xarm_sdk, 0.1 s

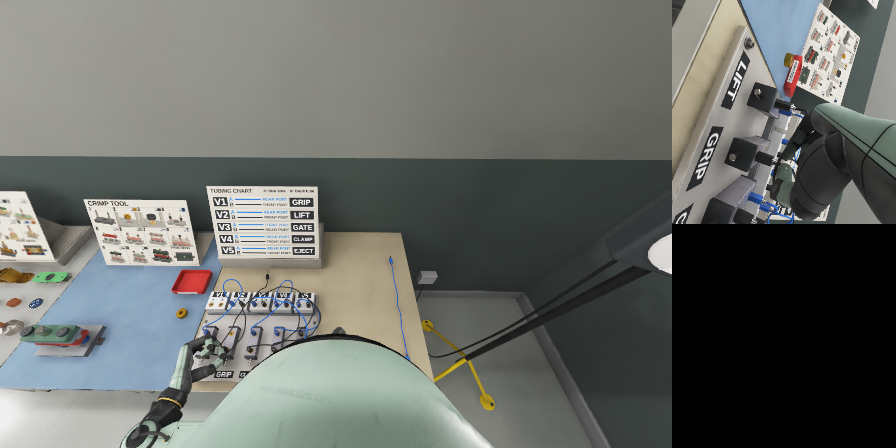R 304 365 85, 63 -65 -41, 72 70 0, 0, tips 23 43 126, 25 70 128, 8 52 86, -13 48 77. Base. Head 0 49. Camera 108 0 903, 66 0 -75, 0 -100 0
arm.set_servo_cartesian([303.6, 365.1, 85.5, -179.4, 65.6, 134.7])
arm.set_gripper_position(0)
arm.move_thumb(23.0, 42.9, 126.2)
arm.move_index(24.5, 70.4, 128.2)
arm.move_middle(7.9, 51.9, 86.0)
arm.move_ring(-13.3, 48.3, 77.0)
base.move(0.0, 0.0, 0.0)
head.move(0.1, 48.8)

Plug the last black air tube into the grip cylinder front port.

arm.set_servo_cartesian([301.1, 368.1, 86.8, -179.2, 65.7, 134.8])
arm.set_gripper_position(113)
arm.move_thumb(21.6, 33.8, 129.7)
arm.move_index(22.1, 82.8, 132.5)
arm.move_middle(7.9, 52.1, 88.1)
arm.move_ring(-13.4, 48.6, 80.0)
base.move(0.1, 0.0, 0.0)
